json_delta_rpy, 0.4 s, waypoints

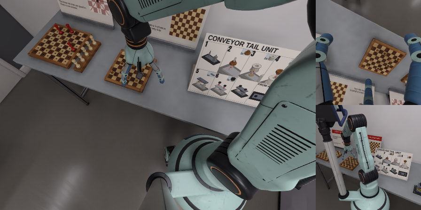R 336 236 251, 0 0 -100, 51 86 0, 142, tips 0 -82 146, 71 41 146, -71 41 146. Base. Head -5 69. Camera 24 205 695, 36 -3 -93, -9 -100 0

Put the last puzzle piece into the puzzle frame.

{"done": true}
